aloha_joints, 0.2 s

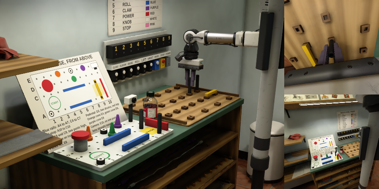R joints 47 82 -90 84 -98 89 -79, 816 -49 67, 0 0 -100, 90 43 0, 15. Torso joints 654. Base. Camera -830 1109 568, 85 -46 -27, -48 -88 1
[0.824, 1.430, -1.578, 1.465, -1.705, 1.549, -1.377, 0.14, 0.654, 0.000, 0.000, 0.000]

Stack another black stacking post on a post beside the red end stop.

[0.827, 1.456, -1.558, 1.480, -1.681, 1.572, -1.368, 0.00, 0.654, 0.000, 0.000, 0.000]
